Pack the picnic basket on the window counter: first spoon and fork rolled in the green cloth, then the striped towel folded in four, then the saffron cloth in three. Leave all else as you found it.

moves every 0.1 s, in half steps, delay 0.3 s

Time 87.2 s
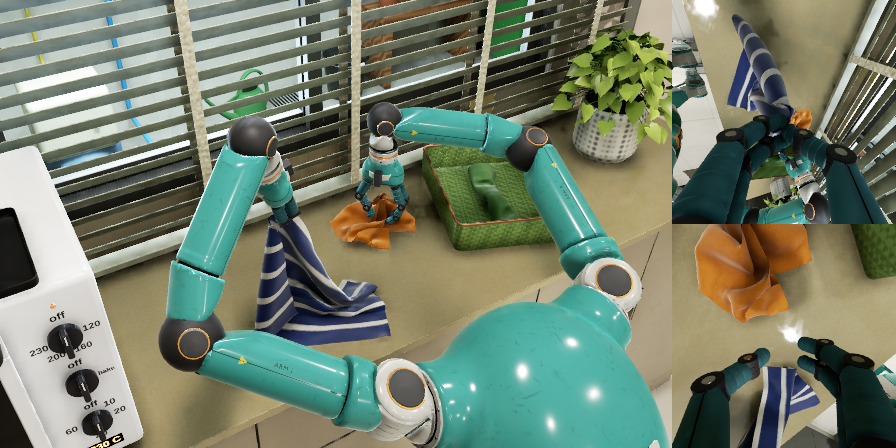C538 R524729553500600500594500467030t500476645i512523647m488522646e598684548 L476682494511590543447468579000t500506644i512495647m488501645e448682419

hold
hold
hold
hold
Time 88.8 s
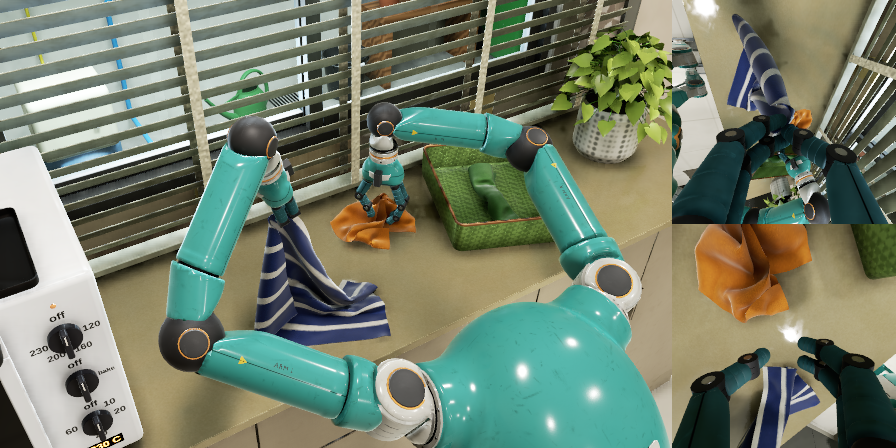C538 R524729553500600500594500467030t500476645i512523647m488522646e598684548 L476682494511590543447468579000t500506644i512495647m488501645e448682419

hold
hold
hold
hold
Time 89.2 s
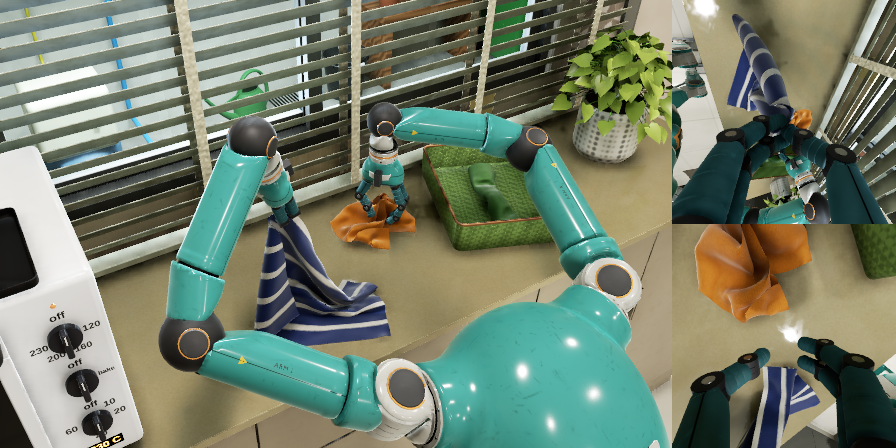C538 R524729553500600500594500467030t500476645i512523647m488522646e598684548 L476682494511590543447468579000t500506644i512495647m488501645e448682419

hold
hold
hold
hold
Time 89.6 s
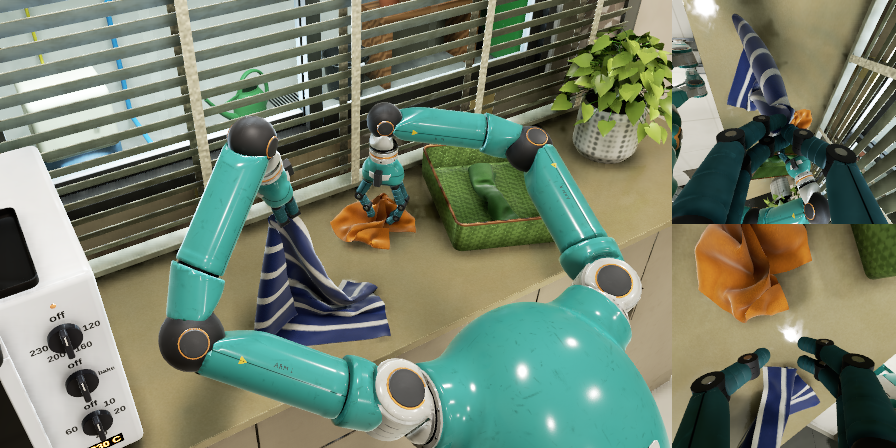C538 R524729553500600500594500467030t500476645i512523647m488522646e598684548 L476682494511590543447468579000t500506644i512495647m488501645e448682419

hold
hold
hold
hold
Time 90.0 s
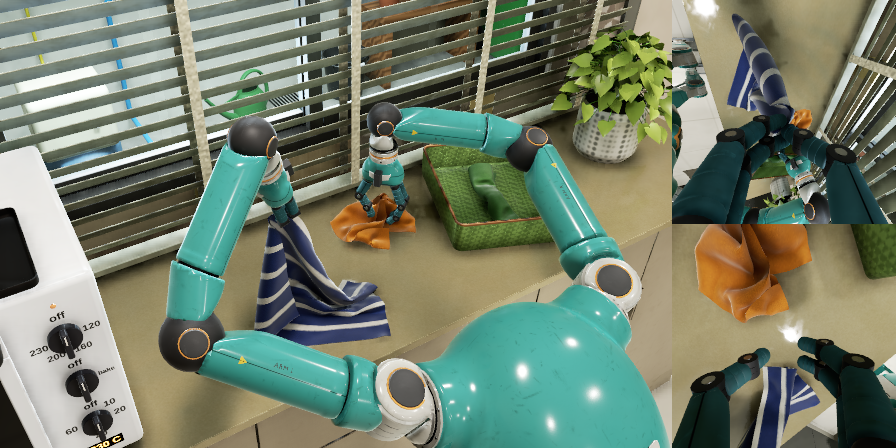C538 R524729553500600500594500467030t500476645i512523647m488522646e598684548 L476682494511590543447468579000t500506644i512495647m488501645e448682419

hold
R493506491t500501500i500499500m500499500
R483516478500502500500t500504499i500496499m500497499
R469528460500504500500t500502500i500498500m500499500
R460538445500504500500t500500501i500499500
R455546436500506500500i500501500
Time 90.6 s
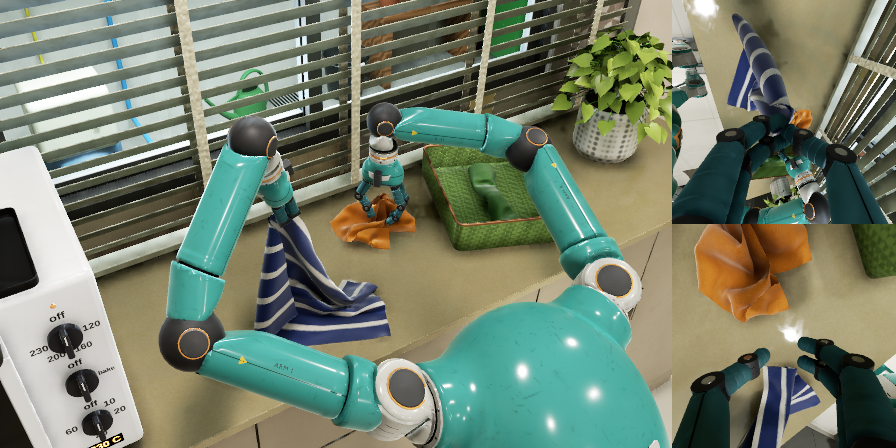C538 R523730553500600499594500466029t500476645i512523647m488522646e597685548 L476682494511590543447468579000t500506644i512495647m488501645e448682419

R453548433500506500500t500499500m500501500
R453546435500506500500e454510480
R456542440500506500500
R467530454
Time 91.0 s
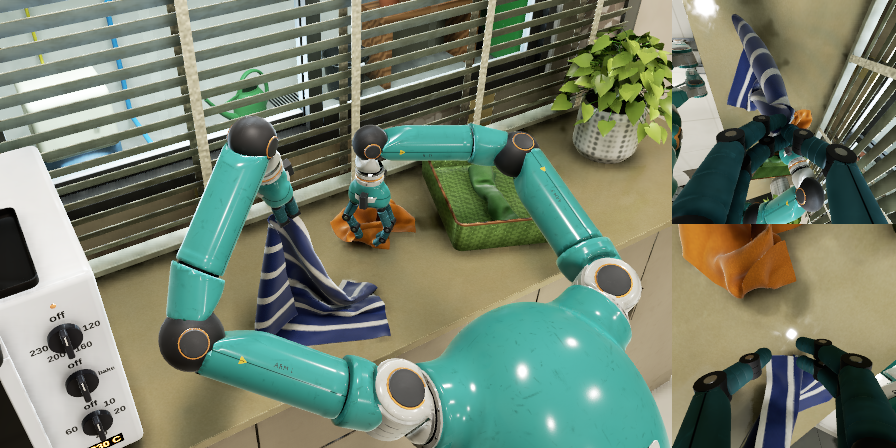C538 R515738541500600500593500463027t500477646i512521647m488521646e590687546 L476682494511590543447468579000t500506644i512495647m488501645e448682419

R480520470500502500500
R492510486
hold
R500500500
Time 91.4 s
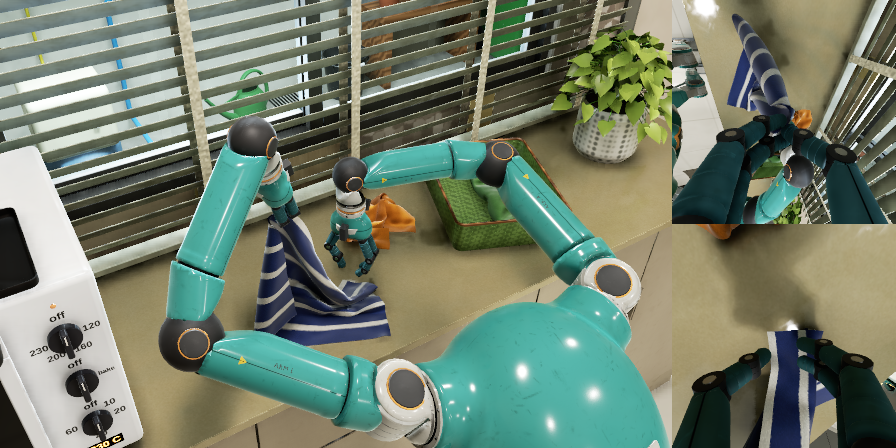C538 R506747529501600500592499460028t500477645i512522646m488522646e580689542 L476682494511590543447468579000t500506644i512495647m488501645e448682420

hold
Lt500493497
hold
hold
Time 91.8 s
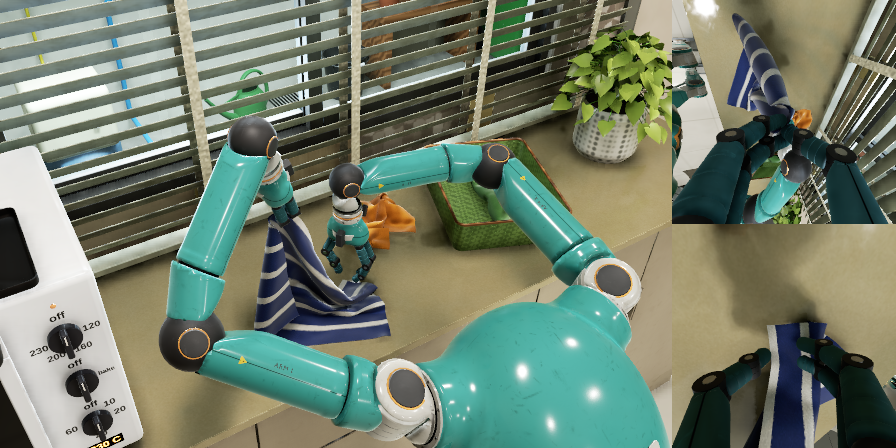C538 R505748527501600500591499459028t500477645i512522646m488522646e579690541 L476682494511590543447468579000t500505644i512495647m488501645e448682420

hold
hold
hold
hold
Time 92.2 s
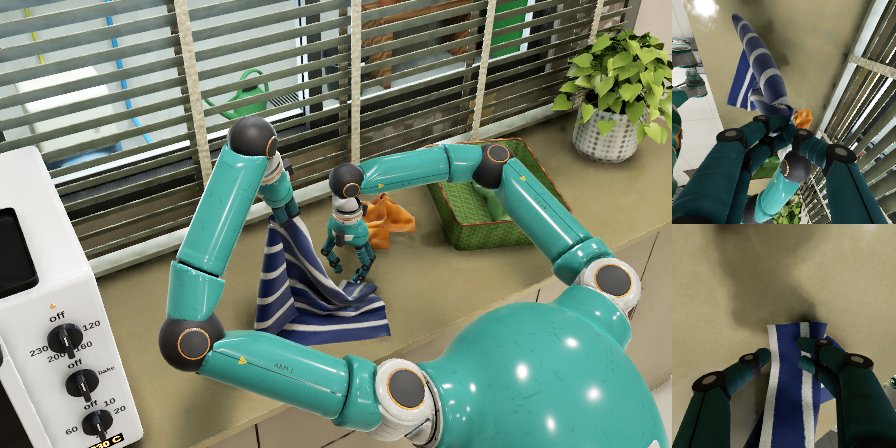C538 R505748527501600500591499459028t500477645i512522646m488522646e579690541 L476682494511590543447468579000t500505644i512495647m488501645e448682419

hold
R500508500
R502518499
R500528497
R500532497
R502532499
R500528500
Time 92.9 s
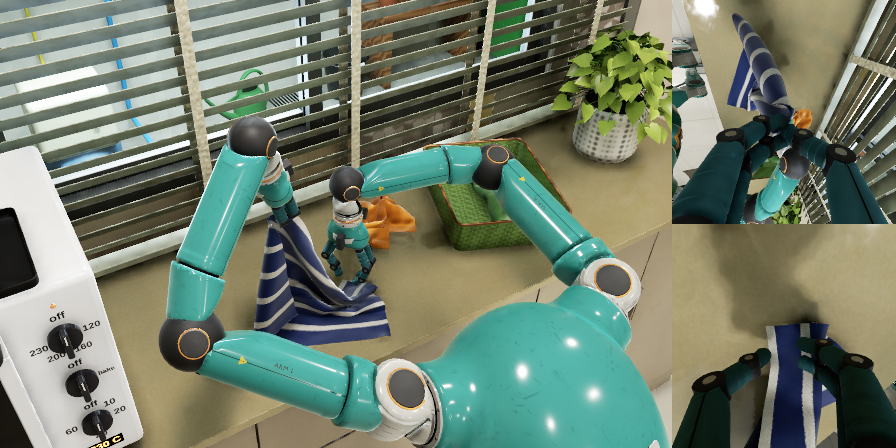C538 R505750527501600500591499459028t500477645i512522646m488522646e579691541 L476682494511590543447468579000t500505644i512495647m488501645e448682419

R500520500
R500512500
hold
hold
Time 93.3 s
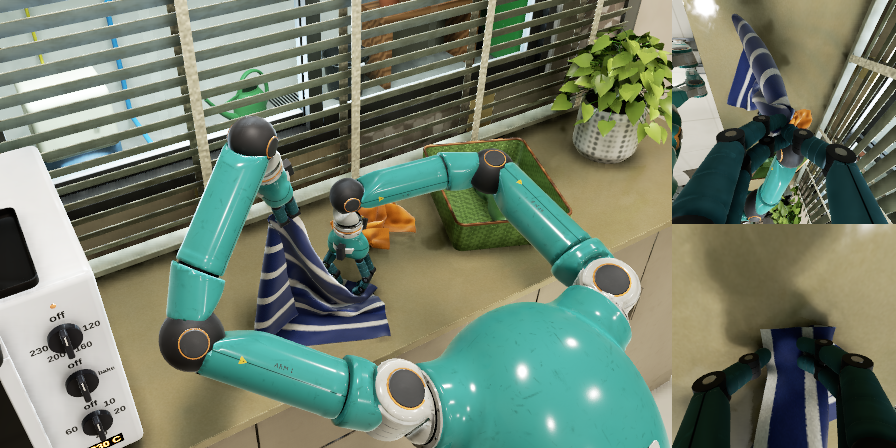C538 R505757526501600500591499459028t500477645i512522646m488522646e579694542 L476682494511590543447468579000t500505644i512495647m488501645e448682419

Rm500500501
hold
Ri500501501
hold
R500506500
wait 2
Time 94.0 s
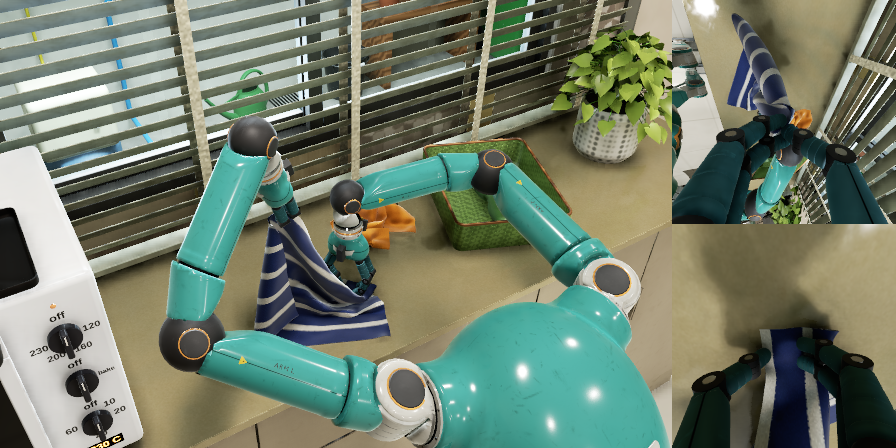C538 R506757526501600499591499459027t500477645i512521647m488522646e579695542 L476682494511590543447468579000t500506644i512495647m488501645e448682419

hold
Rm500501501
R498508501t500504500i500496500m500496500
Ri500495500m500495500
Rt500504500
Rt500504500i500495500m500496500
R501506502t500504500i500495500m500496500
Rt500504500
Rt500504500i500496500m500496500
R498508501t500504500i500496500
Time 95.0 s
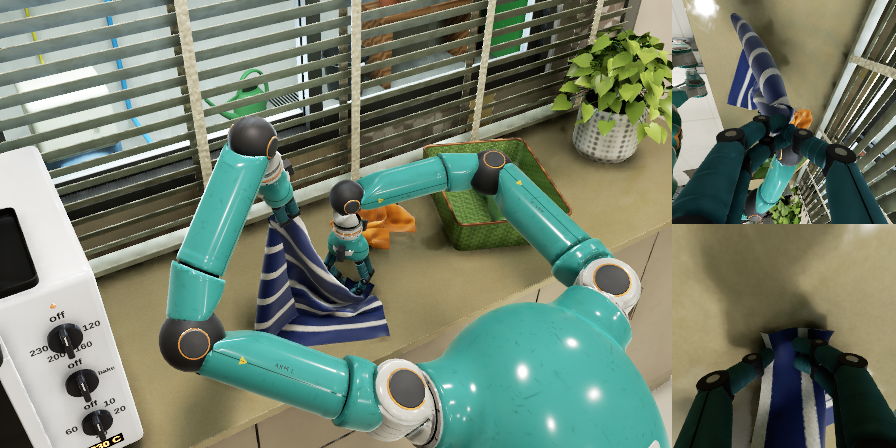C538 R505757526501600499591499459018t500481645i512517646m488517646e578695542 L476682494511589543447468579000t500506644i512495647m488501645e448682419

Rt500504501i500496501m500497501
Rt500504501i500496501m500497501
Rt500504501i500496501m500497501
R501508502t500505500i500495500m500496500
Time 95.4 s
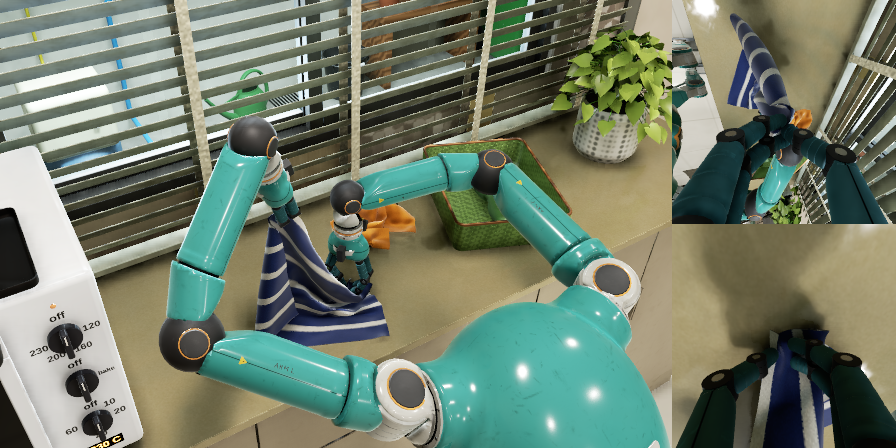C538 R505757526500600500591499459010t500486645i512512646m488514646e578695543 L476682494511589543447468579000t500506644i512495647m488501645e448682419

R501508502t500506500i500495500m500495500
Rt500506499i500494499m500495500
Rt500501499i500499499m500495500
R501508502m500495500
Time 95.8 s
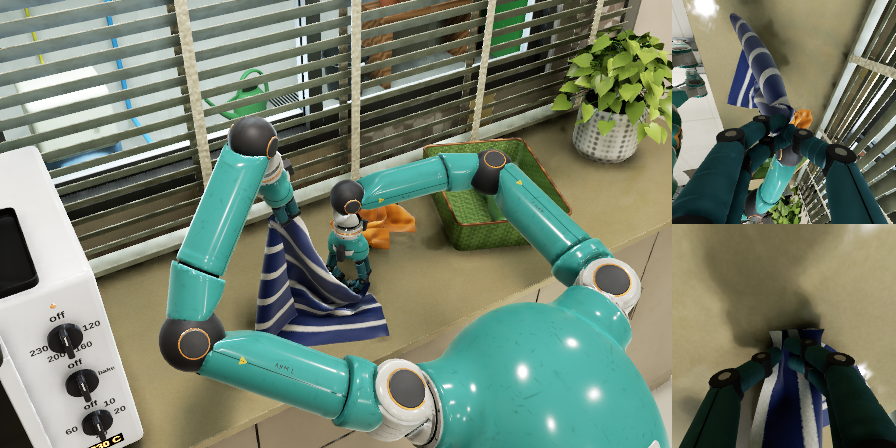C538 R505757526500600500591500459002t500490646i512507647m488511647e579695542 L476682494511589543447468579000t500506644i512495647m488501645e448682419

Rm500494499
Rm500495500
Rt500503499m500499499
Rt500507497i500496498m500497498
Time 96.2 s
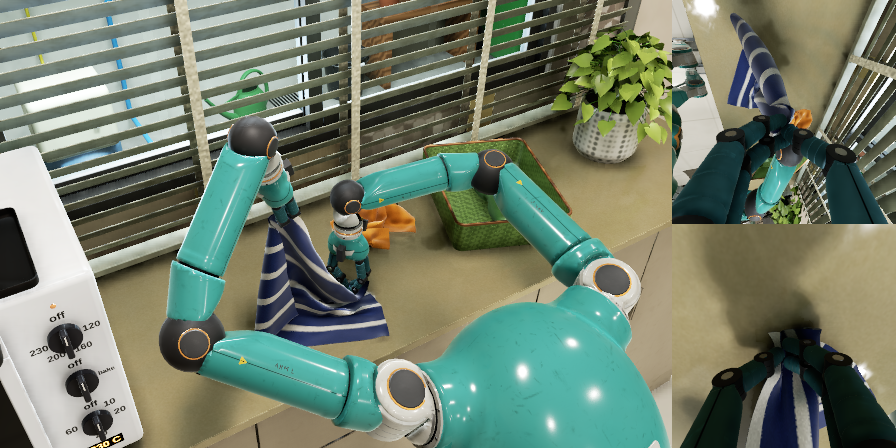C538 R505757526500600500591500459000t500492646i512506647m488506647e579695542 L476682494511589543447468579000t500506644i512495647m488501645e448682419

R498506501500502500500t500511495i500492497m500494496
R500506500t500512495m500492497
R500508500500500500500t500511495
Ri500492497
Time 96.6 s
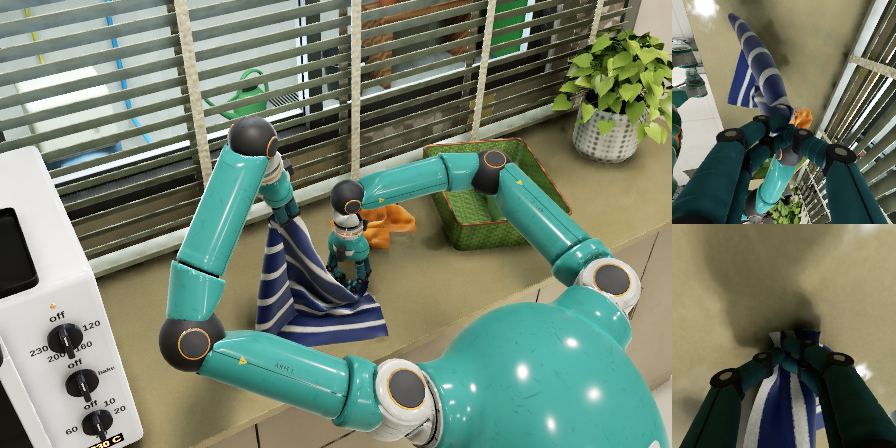C538 R505757526500600500591500459000t500491646i512507646m488504646e579695543 L476682494511589543447468579000t500506644i512495647m488501645e448682419

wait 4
R501502502
R501496502
R501484502
R501470502500504500500
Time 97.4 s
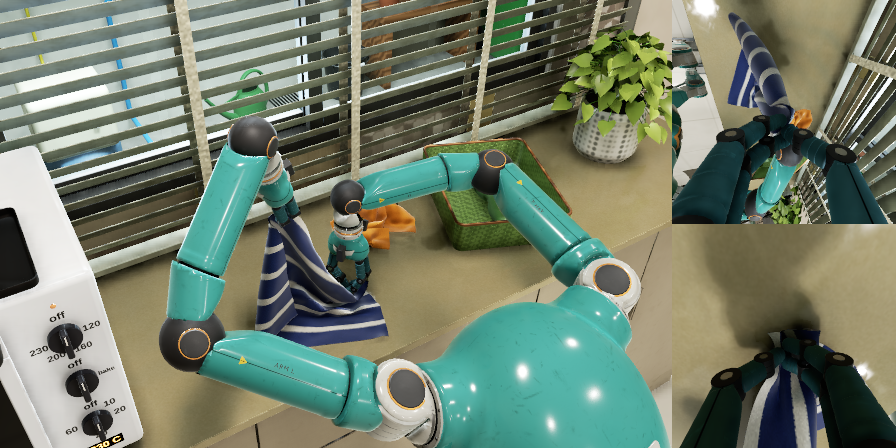C538 R505757526500600499591500459000t500493645i512506646m488504647e579695543 L476682494511589543447468579000t500506644i512495647m488501645e448682419

R504454505500508500500i500494497m500494497
R506444508500512500500
R509438511500516500500
R511434514500518500500
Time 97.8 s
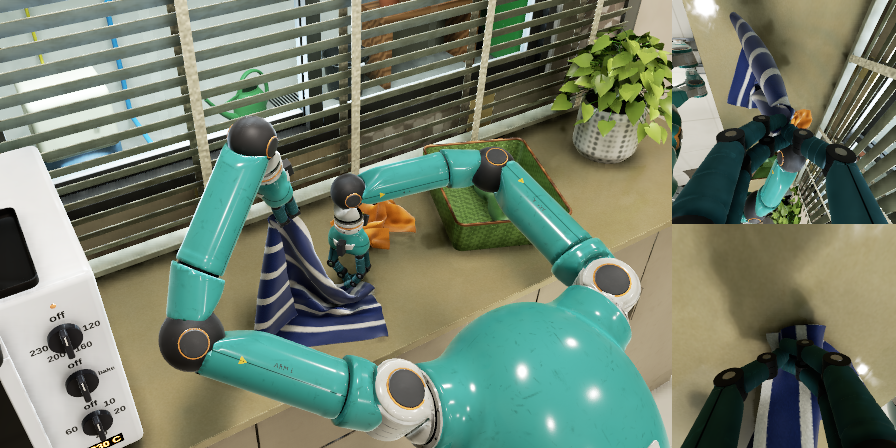C538 R506753527500600499590500457000t500497643i512503645m488502646e579693542 L476682494511589543447468579000t500506644i512495647m488501645e448682419

R511434514500518500500
R510438513500516500500
R507454509502512499500
R505472506502508499500t500504499i500496499m500496498
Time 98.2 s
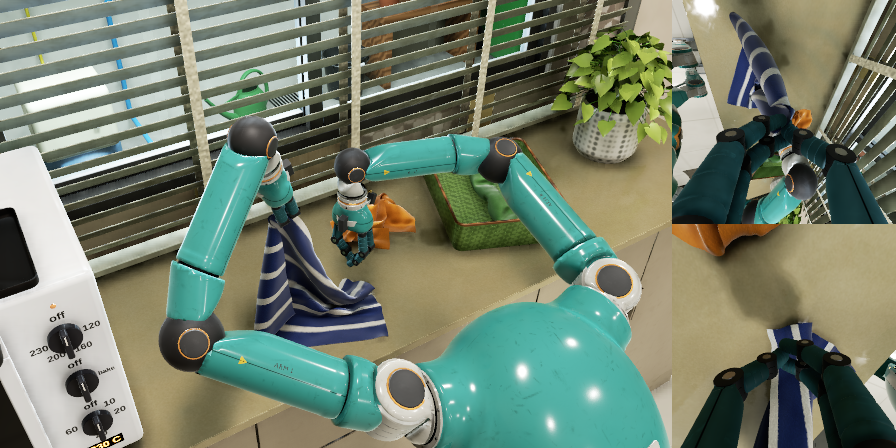C538 R508739530500600500584500446000t500497643i512503645m488502646e582687541 L476682494511589543447468579000t500505644i512495647m488501645e448682419

R502486503500504500500t500499501i500500501m500500499
Rm500501500
hold
Ri500499499
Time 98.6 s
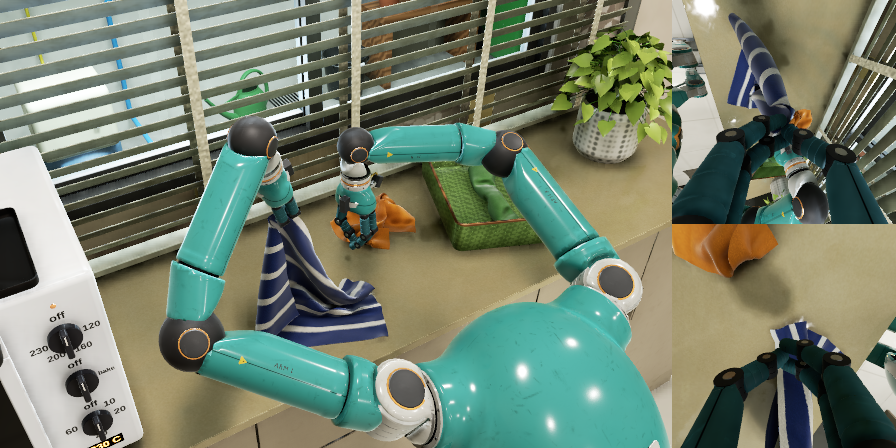C538 R509730531500600500580500440000t500496644i512503646m488502646e583682540 L476682494511589543447468579000t500505644i512495647m488501645e448682419

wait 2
R500504500t500499500
R499510498499498498500t500494500i500504500m500505500
R497516500499496498500t500484501i500514501m500516501
R497520500500494500500t500478502i500519501m500523501
R497522500501492502500t500481501i500519501
